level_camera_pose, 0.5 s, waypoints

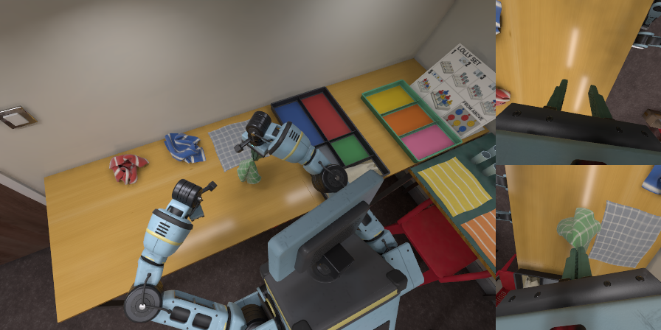R 67 912 523, 0 100 0, -76 1 65, 2. L -159 934 296, -3 100 7, 41 8 -91, 40. Base. Camera 1943, 4 89 46, 100 -4 0
R517728381500600500424501565002 L460733324497600507541508409040 B500500500

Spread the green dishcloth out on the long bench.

R517728380500600500424500565000 L461733324496600508541509409040 B497498500
